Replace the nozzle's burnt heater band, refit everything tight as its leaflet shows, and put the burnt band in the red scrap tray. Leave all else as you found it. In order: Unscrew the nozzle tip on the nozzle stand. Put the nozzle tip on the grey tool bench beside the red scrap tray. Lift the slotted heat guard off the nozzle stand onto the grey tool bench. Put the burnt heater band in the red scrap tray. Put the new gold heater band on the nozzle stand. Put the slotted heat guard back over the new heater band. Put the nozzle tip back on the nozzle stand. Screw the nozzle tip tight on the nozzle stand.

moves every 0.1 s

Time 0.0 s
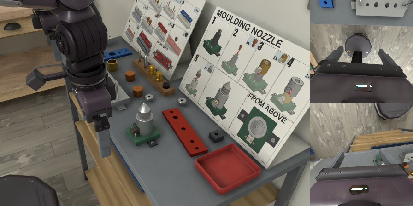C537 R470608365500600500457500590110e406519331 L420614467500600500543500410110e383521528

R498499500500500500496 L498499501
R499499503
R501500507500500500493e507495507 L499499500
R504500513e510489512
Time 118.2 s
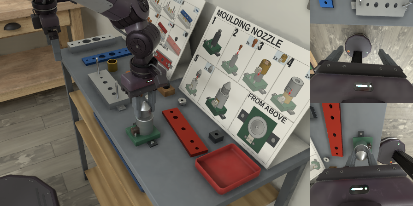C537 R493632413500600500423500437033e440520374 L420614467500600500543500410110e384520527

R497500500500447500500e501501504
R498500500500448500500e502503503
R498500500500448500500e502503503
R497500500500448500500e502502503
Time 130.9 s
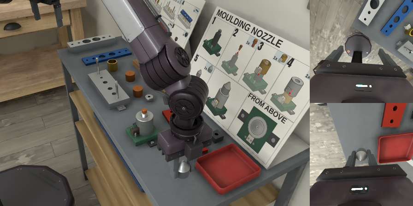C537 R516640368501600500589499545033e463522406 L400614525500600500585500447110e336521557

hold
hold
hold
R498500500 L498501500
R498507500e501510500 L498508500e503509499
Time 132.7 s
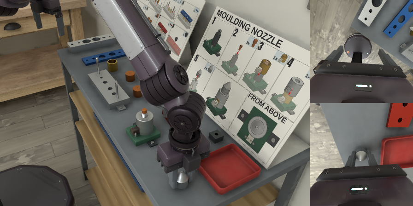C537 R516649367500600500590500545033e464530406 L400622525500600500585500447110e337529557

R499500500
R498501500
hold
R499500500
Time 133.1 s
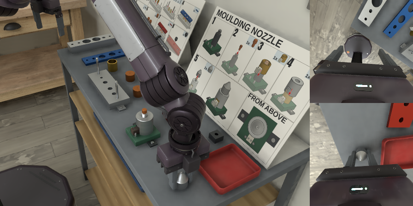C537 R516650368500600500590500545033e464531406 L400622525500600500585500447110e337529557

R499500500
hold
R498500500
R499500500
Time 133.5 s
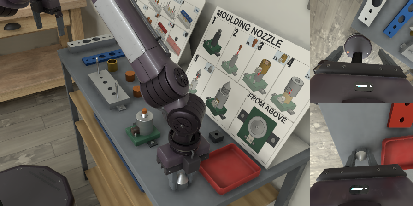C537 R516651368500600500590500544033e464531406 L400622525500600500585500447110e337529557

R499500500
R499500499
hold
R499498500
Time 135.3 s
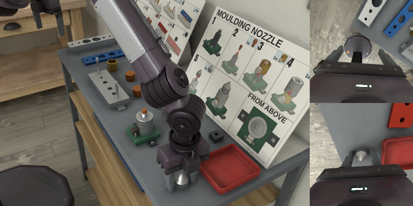C537 R516651368500600500590500544049e464532406 L400622525500600500585500447110e337529557

R498488499500500500505
R498480500
R497474500500500500504
R498471502500502500500
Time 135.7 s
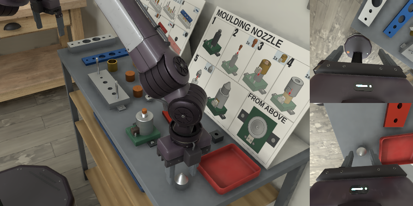C537 R516643368500600500590500544050e462526407 L400622525500600500585500447110e337529557

R497473504500505500504
R495478507500509500500
R493484510500513500500
R493488512500515500500
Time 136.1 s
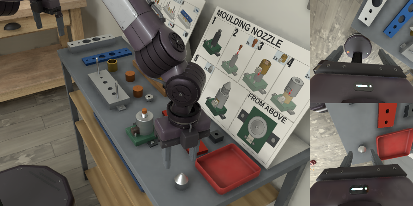C537 R514633371500600499595500532054e459518410 L400622525500600500585500447110e337529557

R493489513501515500500
R492489513501516500505
R491489512500516500503
R492488513500515500500
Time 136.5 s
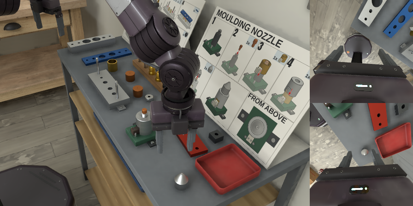C537 R511629376501600500600499508059e455512412 L400622525500600500585500447110e337529557

R492489513500515500500
R491490513500516500500
R491492514500516500503
R490495516500516500500
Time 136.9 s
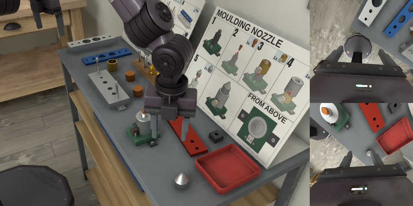C537 R508625383501600500599499483057e450506414 L400622525500600500585500447110e337529557

R490497517500516500504
R490498519501516500500
R489499519501516500505
R489499518500515500500
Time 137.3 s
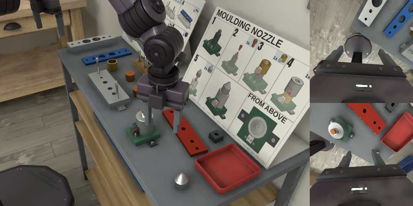C537 R504624391501600500591500459062e446503414 L400622525500600500585500447110e337529557

R489499518500515500500
R490498518500516500500
R489499518500516501500
R489499518500515500505
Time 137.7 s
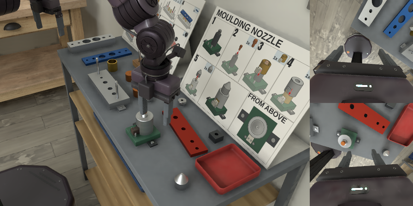C537 R500624399500600500579500438062e442500414 L400622525500600500585500447110e337529557

R489499518500516500504e492498490
R489499518501516500500e491501483
R489499518501515500500e492502483
R490499517500514500500e494504483
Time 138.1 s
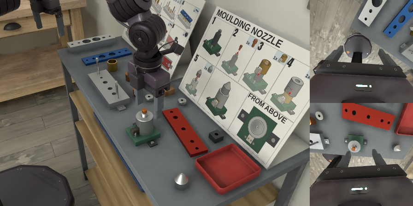C537 R495624408500600500561500421066e438499408 L400622525500600500585500447110e337529557

R492500514500512500500e496506484
R493500510500508500500e499506487
R495499506500505500500
R497499503500503500505
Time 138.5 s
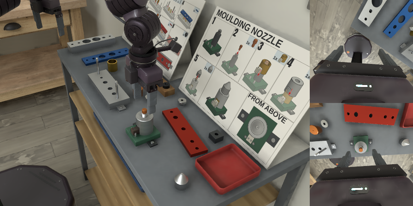C537 R493624412500600500550500413066e436501403 L400622525500600500585500447110e337529557

R498499501e502503497
hold
hold
R499499499500500500497
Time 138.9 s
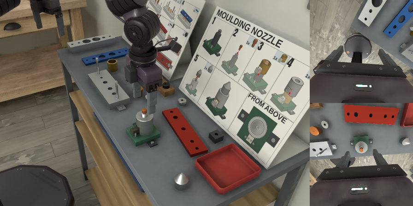C537 R493624413500600500549500413071e436501402 L400622525500600500585500447110e337529557

hold
R498499500
R498499500500500500507
hold
hold
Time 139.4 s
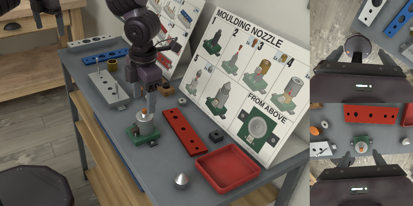C537 R493624413500600500549500413068e436501402 L400622525500600500585500447110e337529557

R499502499
R499506499e505508493
R499510500500500500503e507513487
R499513500e509515487
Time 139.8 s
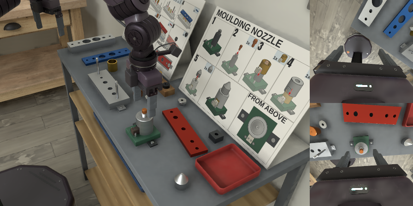C537 R493628413500600500549500413071e437504399 L400622525500600500585500447110e337529557

R499517499500500500495
R500520499500500500494
R499520500
R499519500
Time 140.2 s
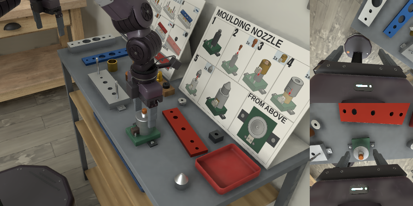C537 R493637413499600500549501413070e442510397 L400622525500600500585500447110e337529557

R499517500
R499514500
R499510500
R498506499
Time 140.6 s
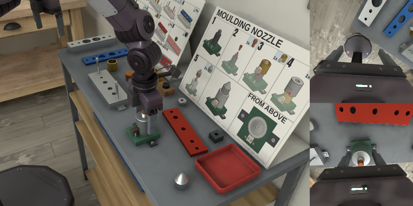C537 R493643413499600500549501413065e446514396 L400622525500600500585500447110e337529557

R498503499
R499500500499499499503
hold
R499499500500500500500
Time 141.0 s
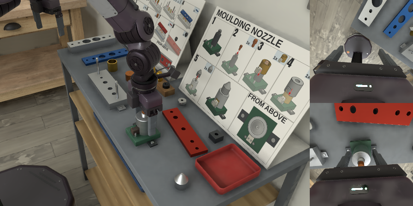C537 R493644413500600499549500413068e447514396 L400622525500600500585500447110e337529557

R498499499500501500496
R498499499500500500500
hold
hold
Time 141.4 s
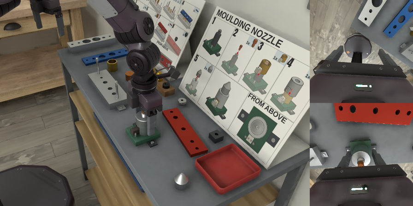C537 R493644413500600500549500413064e447514396 L400622525500600500585500447110e337529557

R499499500500500500495
hold
R499499500500500500495
hold
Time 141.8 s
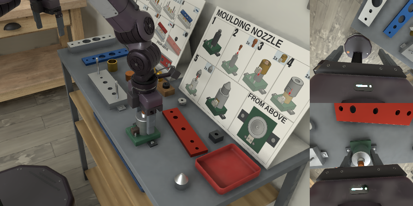C537 R493644413500600499549500413054e447514396 L400622525500600500585500447110e337529557

R499499499500500500495
hold
R498499500500500500495
R498499500
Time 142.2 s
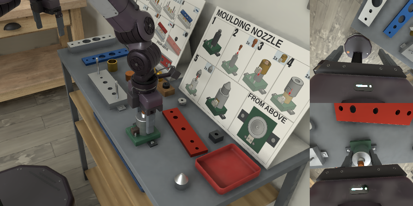C537 R493644413499600499549500413049e447514396 L400622525500600500585500447110e337529557

R499499500500500499495
hold
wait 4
R498498499
hold
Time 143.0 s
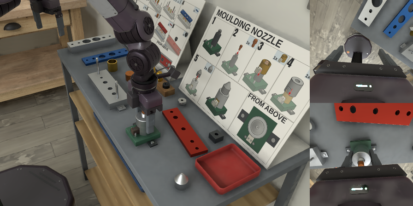C537 R493644413500600499549500413049e447514396 L400622525500600500585500447110e337529557

R499497500
R499495500
R499495500
R498495500
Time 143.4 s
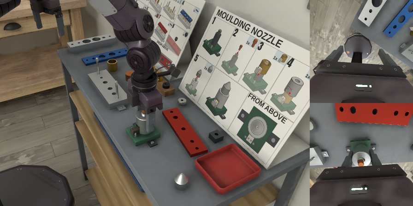C537 R493642413500600499549499413049e446513396 L400622525500600500585500447110e337529557

R498494500
R499493500
R499493500
R499494500
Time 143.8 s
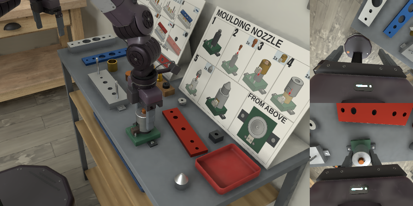C537 R493640413500600499549499413049e445512397 L400622525500600500585500447110e337529557

R499494500
R498493499
R498493499
R499493500
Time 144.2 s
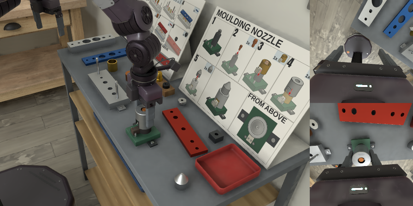C537 R493638413500600499549500413049e443510397 L400622525500600500585500447110e337529557

R499493500
R499493499
R499495499
R499497500
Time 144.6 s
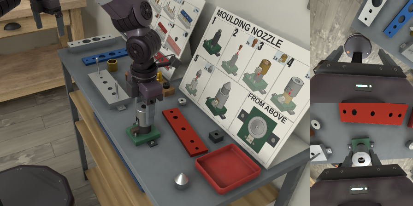C537 R493635413500600499549500413049e442509397 L400622525500600500585500447110e337529557

hold
hold
hold
R498495499
R498490499
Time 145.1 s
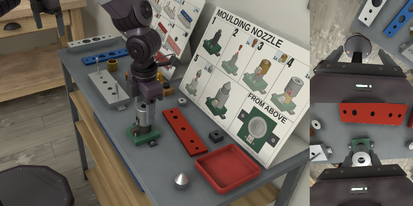C537 R493635413500600499549500413049e442509397 L400622525500600500585500447110e337529557

R498484500
R498479500e490494499
R498474500501501501500e487497492
R499472499e486500487
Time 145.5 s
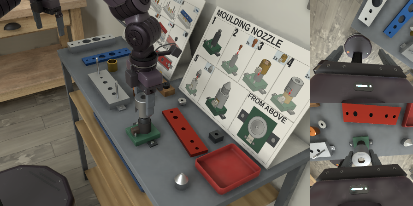C537 R493626413500600500549500413049e436506395 L400622525500600500585500447110e337529557

R502477493e490504487
R505485485e495507488
R508492478e500509490
R510498474
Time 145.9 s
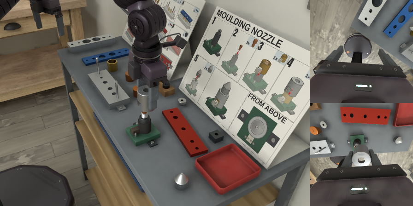C537 R495619408499600501549501413049e432508390 L400622525500600500585500447110e337529557

R510500473
R509501473
R508505474
R508510476
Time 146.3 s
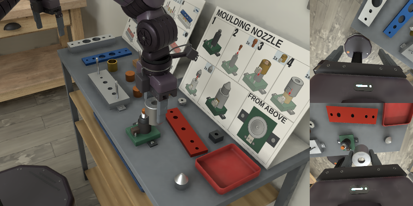C537 R500620395499600501549501413049e434510389 L400622525500600500585500447110e337529557

R508514477
R508517479
R505520484
R503523490
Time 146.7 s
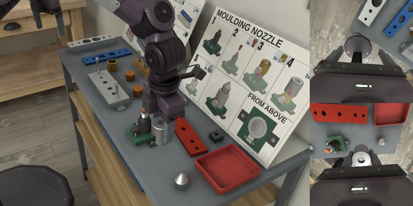C537 R504628386499600501549501413049e440515388 L400622525500600500585500447110e337529557

R501525495
R499526499
R499524500
R498521500
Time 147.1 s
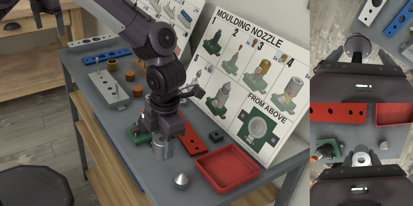C537 R505640385499600500549501413049e445521387 L400622525500600500585500447110e337529557

R498515500
R499509500
R499504500
hold
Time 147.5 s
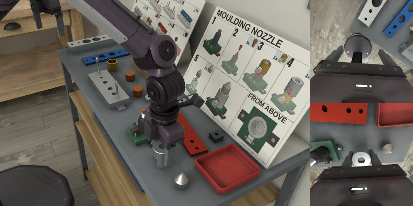C537 R505646385499600500549501413049e447524387 L400622525500600500585500447110e337529557

hold
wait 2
R499500500
R499501500
R498501499
